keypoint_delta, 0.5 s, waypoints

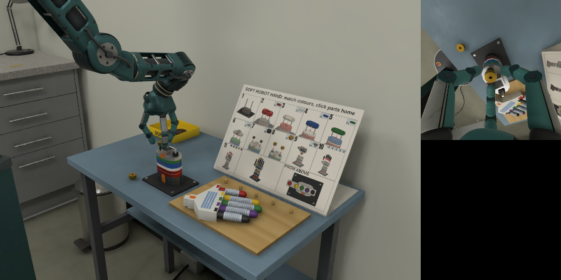R -152 454 1116, 1 100 1, 98 0 -21, 42, tips 0 -29 153, 25 15 152, -25 14 152. Base. Camera 590, 0 38 93, 100 1 0

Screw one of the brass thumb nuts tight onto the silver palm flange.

R500500502525500439473500556t500500500i500500500m499501500
